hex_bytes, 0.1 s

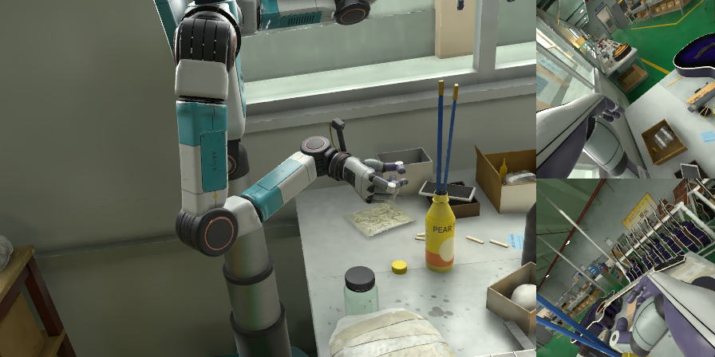R 220 498 910, 98 11 -15, -15 4 -99, 12, tips 17 26 104, 18 70 105, 6 36 86, -8 32 78, -18 32 70. L 461 217 1171, 0 100 0, -100 0 -3, 93, tips 15 10 122, 21 -103 119, 4 -105 123, -13 -106 119, -28 -102 98. Camera 751, -6 45 89, 99 14 0

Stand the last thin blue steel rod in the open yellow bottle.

80B8227E9800800800DEC800800800800800800800800800800800800800800800800800800800800800000800800800800800800800800800800800800800800800
